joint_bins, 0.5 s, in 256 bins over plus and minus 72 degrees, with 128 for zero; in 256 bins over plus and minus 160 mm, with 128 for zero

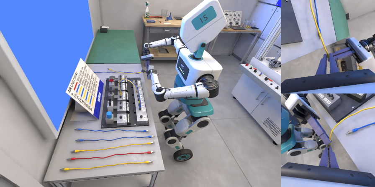R joints 88 98 -102 99 -54 83 -53, 303 -407 16, -7 61 -79, 72 -52 -46, 5. L joints 68 -13 -95 80 -126 27 101, 323 -375 30, 3 -87 -48, -8 -48 87, 11. Torso joints 269. Base. Camera 587 862 816, -13 -75 -65, -99 12 6

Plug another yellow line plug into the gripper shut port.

128 128 128 128 128 128 127 33 128 128 128 128 128 128 128 0 128 128 128 128
